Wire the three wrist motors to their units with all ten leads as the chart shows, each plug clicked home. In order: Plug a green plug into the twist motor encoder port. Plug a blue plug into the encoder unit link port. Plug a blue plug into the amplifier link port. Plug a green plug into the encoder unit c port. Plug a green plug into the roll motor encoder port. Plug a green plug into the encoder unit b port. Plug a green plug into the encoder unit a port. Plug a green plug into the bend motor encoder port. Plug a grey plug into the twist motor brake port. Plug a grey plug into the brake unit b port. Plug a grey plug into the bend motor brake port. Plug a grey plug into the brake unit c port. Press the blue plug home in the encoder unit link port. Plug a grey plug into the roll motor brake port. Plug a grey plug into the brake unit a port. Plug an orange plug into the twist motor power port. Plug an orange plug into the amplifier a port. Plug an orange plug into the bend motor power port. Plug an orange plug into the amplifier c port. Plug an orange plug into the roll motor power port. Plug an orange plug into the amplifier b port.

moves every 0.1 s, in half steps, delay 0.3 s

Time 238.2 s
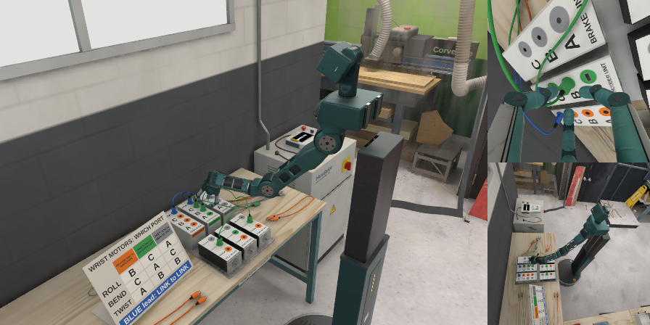C529 R445769642468592523480517403039t500472652i524514652m476514653e522715590

R510474494
R505490496
hold
R498500501
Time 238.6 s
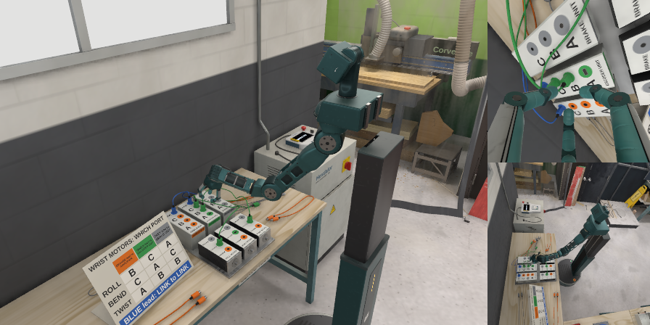C529 R448760640468592523480517403039t500472652i524514652m476514653e525718588

hold
R502500499499504503500
R506500500499510507500
R508498499499516513500
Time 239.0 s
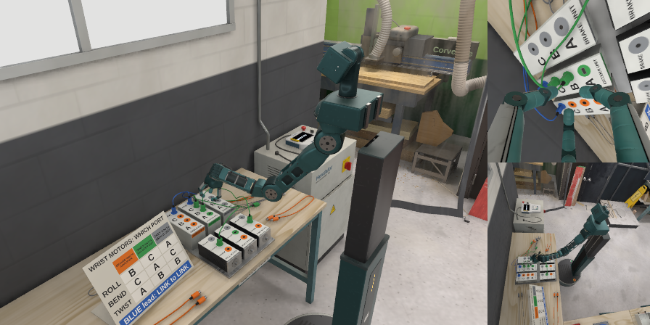C529 R448759640468592522480517403039t500472652i524514652m476514653e525718588

R511496500498520520500
R513494499497522523500
R513496501497522523500
R514496503498524520500
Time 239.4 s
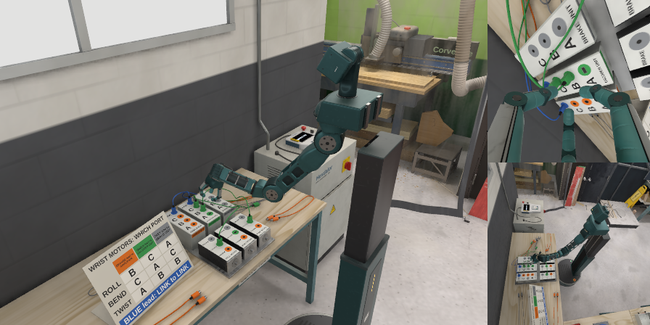C529 R449759640465590524473515405039t500472652i524514652m476514653e526719588

R517496504498524520500
R517496504498524522500
R519498505497524523500
R519498505496522521500
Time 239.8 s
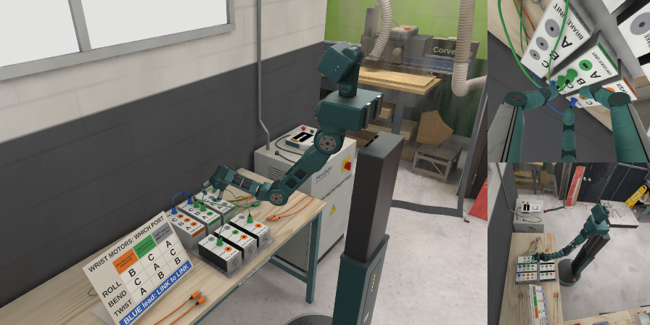C529 R452758640455584529456507411039t500472652i524514652m476514653e531723586

R518496506498522520500
R518498508498524520500
R521498509497524523500
R523496508497524523500
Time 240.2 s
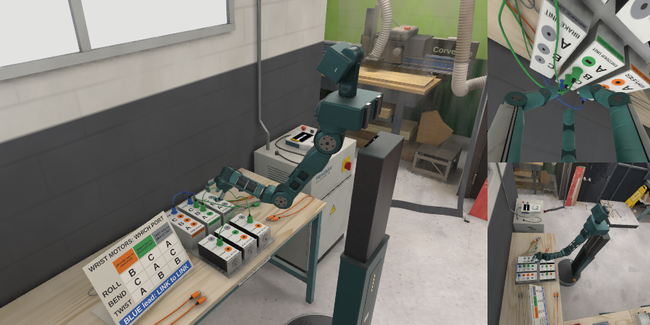C529 R455757641447577535441496420039t500472652i524514652m476514653e536726585

R523494508498524520500
R524496510498524520500
R524496510498522522500
R524496510497522523500
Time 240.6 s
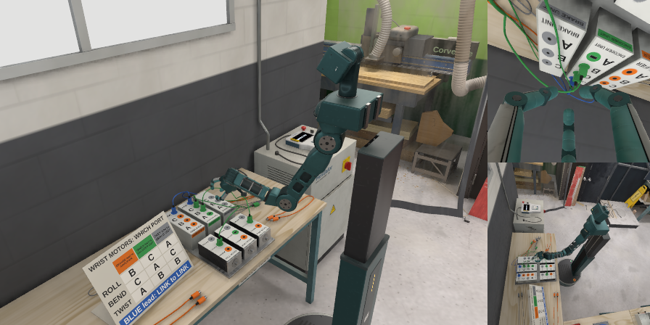C529 R460756643442569544429484431039t500472652i524514652m476514653e541729583

R521496509496524521500
R522496510498524520500
R524496510498524520500
R525496509498524522500
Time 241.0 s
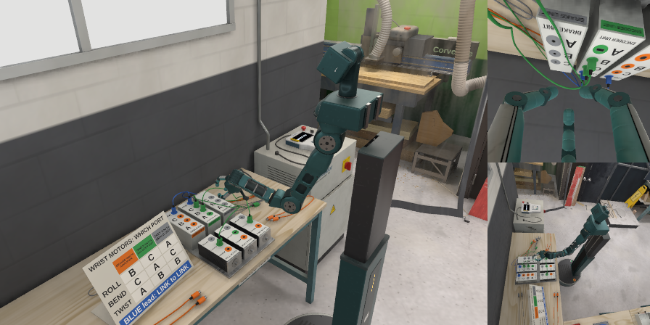C529 R464754645439560552422470444039t500472652i524514652m476514653e545731582

R525498509498522522500
R524498512498522522500
R525498513498524520500
R527496513498524520500
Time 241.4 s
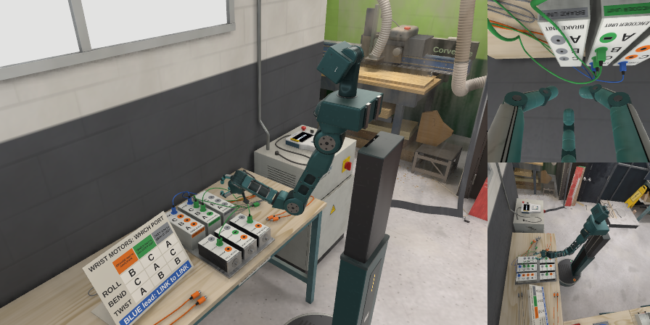C529 R469753648441552562420457459039t500472652i524514652m476514653e549732581

R526496511498524522500
R527496508498524522500
R527496508498522522500
R525496509498522522500
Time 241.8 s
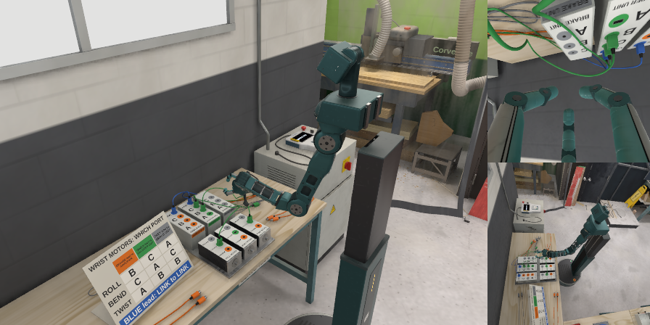C529 R475753650445544571422443474039t500472652i524514652m476514653e552733580

R525498509498524522500
R525500509498524520500
R526500511496524521500
R528498510498524522500
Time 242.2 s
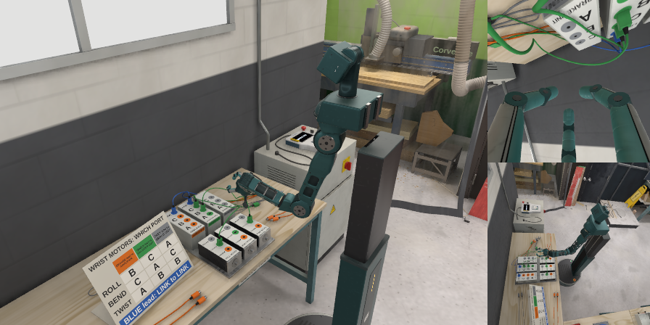C529 R481752652451536579429431487039t500472652i524514652m476514653e555734579

R528498510498524522500
R527500508498522522500
R527500508498522522500
R527500508498524522500
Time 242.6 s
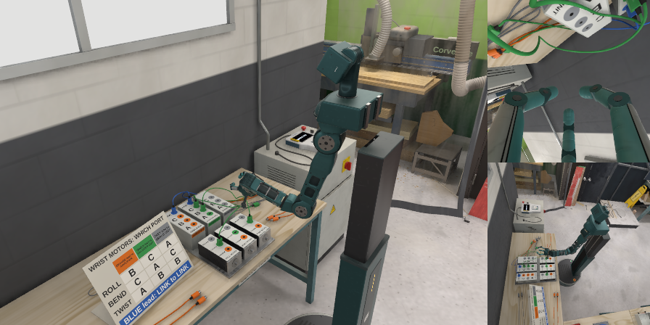C529 R487751655461530587440420501039t500472652i524514652m476514653e557734579

R527500508498524522500
R527500508500524520500
R527502508500524520500
R526504506498524522500
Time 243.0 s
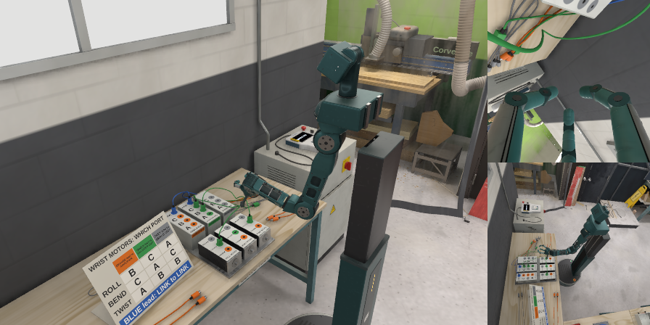C529 R493751657471526592455411511039t500472652i524514652m476514653e559735578

R526506506498524522500
R526506506500522522500
R528508504500522522500
R528508504498524522500
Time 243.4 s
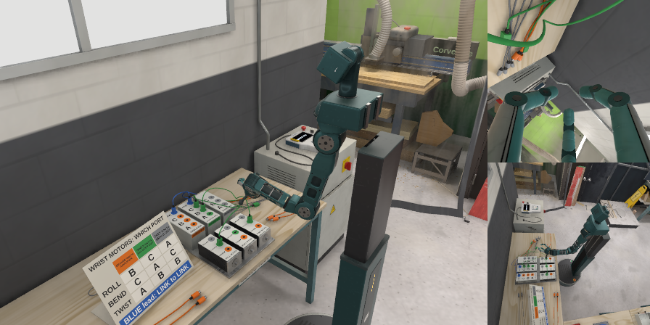C529 R499751659484523596472406518039t500472652i524514652m476514653e561735578

R526510504498524520500
R518508501499516513500
hold
hold
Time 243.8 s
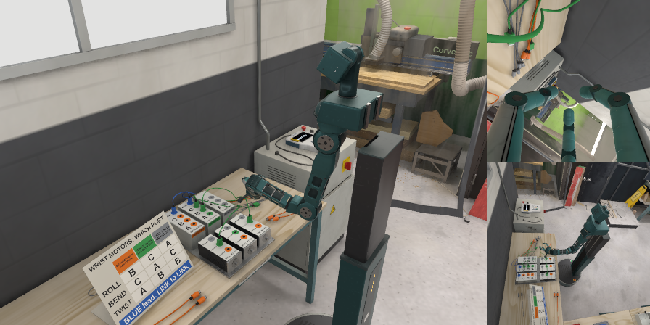C529 R505753660497522598491403522039t500472652i524514652m476514653e562736577

hold
R512504502499510509500
R521510504499520518500
R525514503498524522500
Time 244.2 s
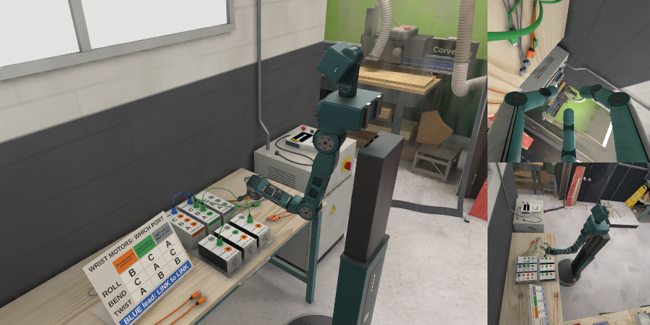C529 R507754660503523597499403523039t500472652i524514652m476514653e563736577

R526514500498524522500
R525514498498524522500
R525514498500524522500
R525514498500524520500
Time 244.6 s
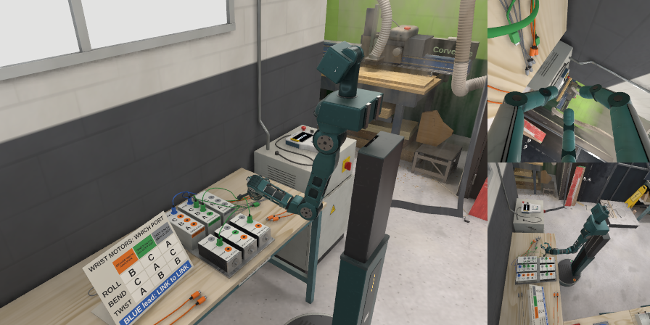C529 R511756660512524596512403523039t500472652i524514652m476514653e563736577

R523516499498524520500
R523518499498524522500
R525518498500524522500
R525518498500524520500
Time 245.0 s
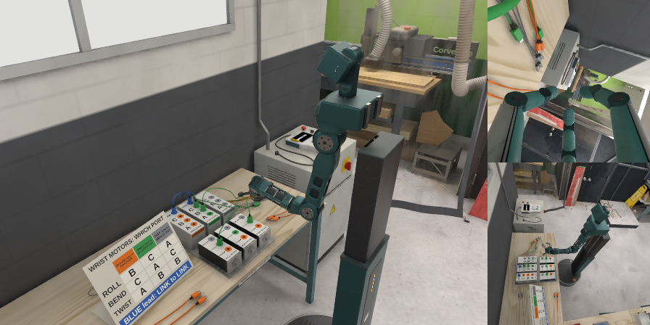C529 R517759660525527593530407519039t500472652i524514652m476514653e564736577

R524520496500524520500
R524520496500524520500
R524520496500524520500
R524522496500524522500
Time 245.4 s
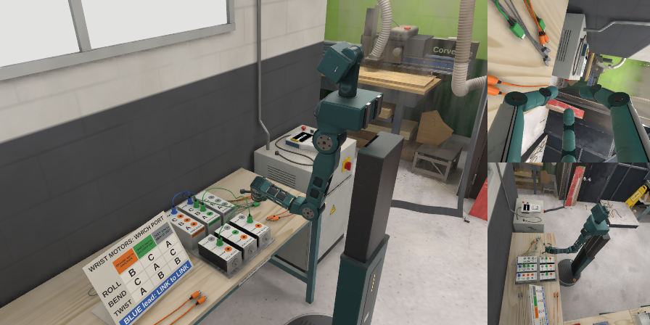C529 R522763660536533587547413513039t500472652i524514652m476514653e565736577

R524522494500526522500
R524522494500526520500
R524522494500524520500
R524522496500524520500
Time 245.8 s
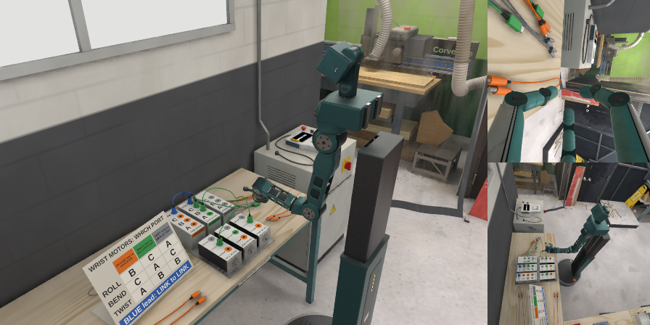C529 R528767659546539580562421503039t500472652i524514652m476514653e567736576

R526522496500526520500
R524520494500526520500
R522520495501526519500
R520522496501526519500
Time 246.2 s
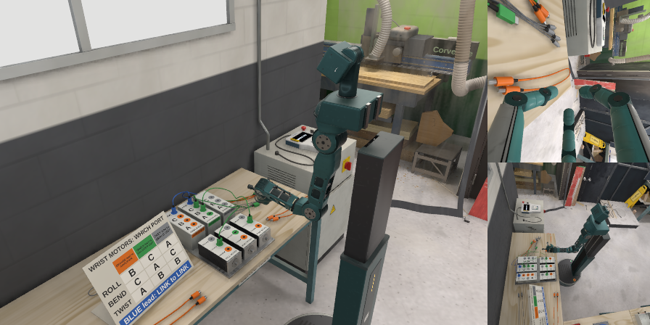C529 R533772657553547570572431491039t500472652i524514652m476514653e568736576

R522524495501524519500
R522522495501524519500
R524520494501526519500
R524522496501526519500
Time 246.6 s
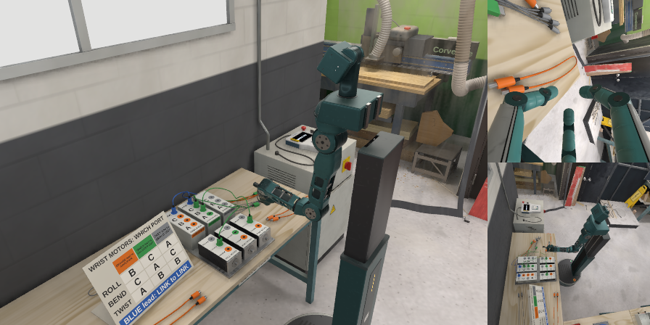C529 R538777656559555559578442476039t500472652i524514652m476514653e569736576

R524524496501526519500
R522524495501526519500
R519522494501526517500
R516516496501518513500
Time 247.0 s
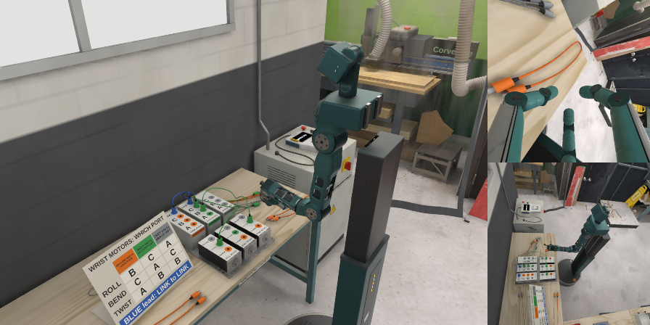C529 R543782655561563548579454461039t500472652i524514652m476514653e571737575

R509510496501512508500
R504504498500506504500
hold
hold
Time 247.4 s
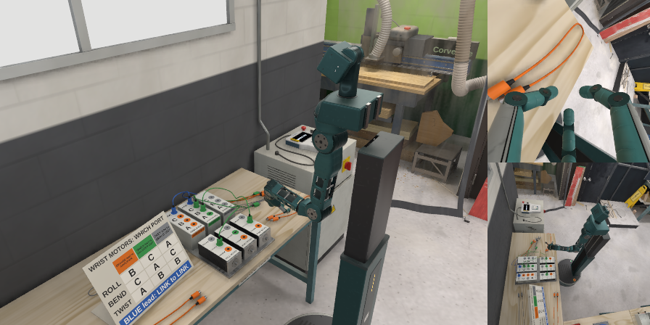C529 R547787654560570538577463447039t500472652i524514652m476514653e572737574

hold
R500500500
B501500500
B502500500
B503500500
